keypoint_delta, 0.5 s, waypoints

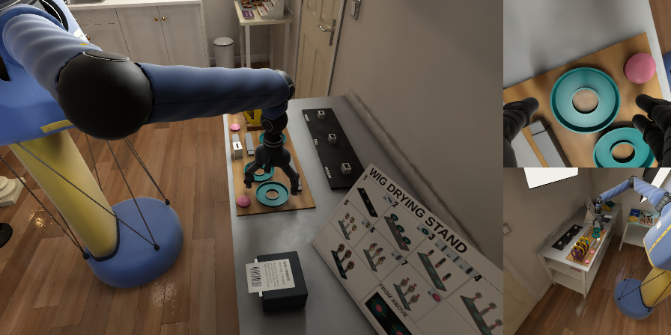R 52 692 662, 0 100 0, -95 0 32, 132, tips 0 -78 177, 15 76 178, -15 76 178. Base. Camera 1556, -2 68 74, 100 2 0

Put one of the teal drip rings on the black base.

R504529501505500499497500502t500500500i500500500m500500500 B500500500
